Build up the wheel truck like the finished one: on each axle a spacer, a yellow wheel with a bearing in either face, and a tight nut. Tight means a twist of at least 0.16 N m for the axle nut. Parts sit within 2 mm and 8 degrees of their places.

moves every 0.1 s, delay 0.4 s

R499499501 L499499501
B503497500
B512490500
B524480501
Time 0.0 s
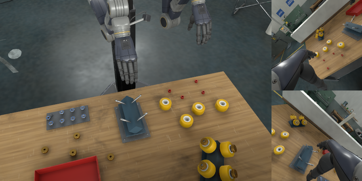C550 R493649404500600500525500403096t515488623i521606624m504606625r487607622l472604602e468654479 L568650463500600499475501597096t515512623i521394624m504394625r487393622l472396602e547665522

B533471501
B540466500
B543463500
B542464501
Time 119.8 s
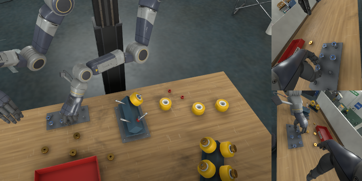C550 R370679376500600500586500449096t515488623i521606624m504606625r487607622l472604602e378666442 L424711388499600499551501586022t515471624i524435625m506434625r490460566l479461559e501671457

Li500501500m500501500
Lt500494498i500501499m500501499r500500499l500500499
Lt501488497i499502499m500503498r500500497l500500497
Lt501487497i499504499m500505498
Lt501489497i499505499r500500497l501500497
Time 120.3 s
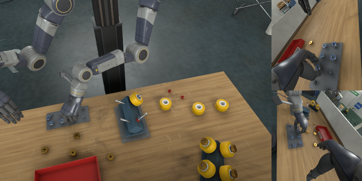C550 R370679376500600500586500449096t515488623i521606624m504606625r487607622l472604602e378666442 L424711388499600499551501586017t515470625i524439625m506437626r490460566l479461559e501671457

L501499501r500500497l501499497
Lm499506498
Li499505498r500500497l500500498
Lr500500497l500500498
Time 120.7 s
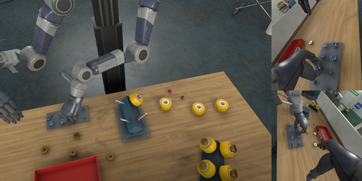C550 R370679376500600500586500449096t515488623i521606624m504606625r487607622l472604602e378666442 L424711388499600499551501586015t516467624i524439625m507437625r490460563l479461557e501671457

hold
hold
L501496501r500499498l500499499
L501493501
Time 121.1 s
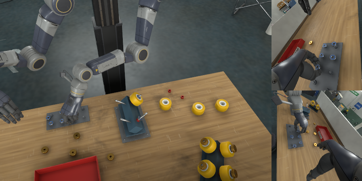C550 R370679376500600500586500449096t515488623i521606624m504606625r487607622l472604602e378666442 L424711388499600499551501586014t516468624i523439625m506437625r490460559l479460554e501671457

L501492501
L501491501t500490497r499499499l500499499
L502488502
L503485502
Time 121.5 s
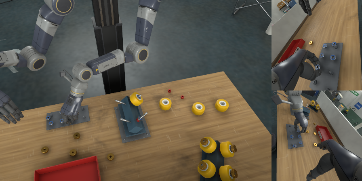C550 R370679376500600500586500449096t515488623i521606624m504606625r487607622l472604602e378666442 L424710388499600499551502586014t516467624i523439625m506437625r490459557l479459552e501671457

L506481503500499500500r500498499
L509476503
L514474503500498500500
L519473503500496500500
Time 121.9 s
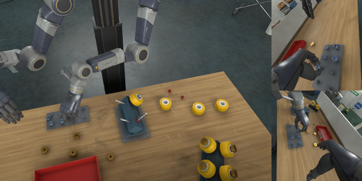C550 R370679376500600500586500449096t515488623i521606624m504606625r487607622l472604602e378666442 L425706388499600499551502586014t515468624i523439625m506437625r490458556l478459551e501670457

L526473504500494500500
L533473505500493499500
L540475505500493499500
L545478505500493500500
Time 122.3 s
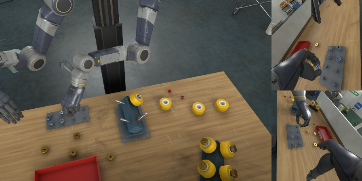C550 R370679376500600500586500449096t515488623i521606624m504606625r487607622l472604602e378666442 L431694389499600498548502588014t515468624i523439625m506437625r490457556l478458551e503671457

L546480505500492500500
L546481505500492499500
L546484506501492499500
L546487507501492500500
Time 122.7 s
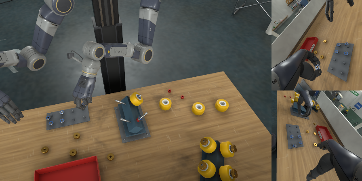C550 R370679376500600500586500449096t515488623i521606624m504606625r487607622l472604602e378666442 L447683390499600498538503592014t515467624i523439625m506437625r490457556l478458551e508674459

L547489507500492500500
L549491506500492500500
L550494507500493499500
L550496507500493499500
